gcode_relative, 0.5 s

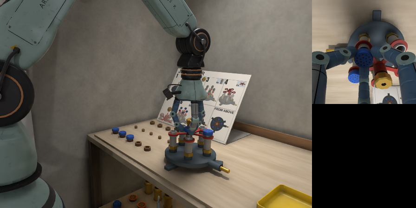R 427 -81 145, -1 0 -100, 53 85 -1, 26, tips 0 -22 146, 18 10 146, -19 11 146. Camera -91 -538 379, 63 74 -23, 76 -65 0

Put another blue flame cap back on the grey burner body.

G91 G1 X0.8 Y0.3 Z-10.7 A0.0 B0.0 C0.0 S11.5
